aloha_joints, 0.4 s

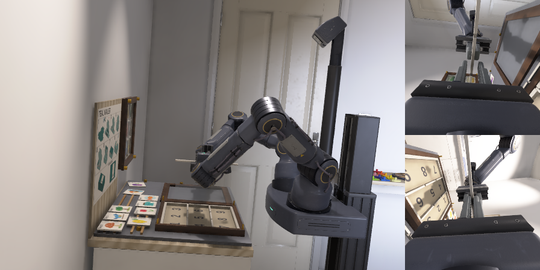R joints 42 62 52 108 39 42 -39, 440 14 1038, -2 100 0, 0 0 100, 5. L joints 27 48 23 103 60 65 -52, 464 33 1037, 1 -100 0, 0 0 -100, 24. Torso joints 537. Base. Camera 521 1636 1332, -3 -99 -11, -100 2 8
[0.469, 0.838, 0.403, 1.795, 1.050, 1.138, -0.912, 0.22, 0.728, 1.074, 0.916, 1.876, 0.680, 0.742, -0.684, 0.05, 0.537, 0.000, 0.000, 0.000]

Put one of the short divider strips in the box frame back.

[0.537, 0.792, 0.359, 1.754, 0.969, 1.240, -0.863, 0.22, 0.622, 0.976, 0.850, 1.879, 0.649, 0.664, -0.594, 0.04, 0.537, 0.000, 0.000, 0.000]
